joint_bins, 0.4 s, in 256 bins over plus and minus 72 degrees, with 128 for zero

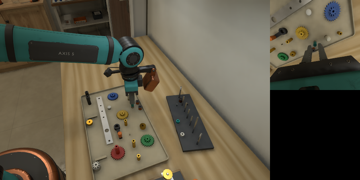R joints -12 10 99 0 71 17, 730 137 859, 0 0 -100, 9 100 0, 22. Camera 674 -363 1381, 10 72 -69, 98 -18 -4

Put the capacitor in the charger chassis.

128 129 131 128 124 128 50
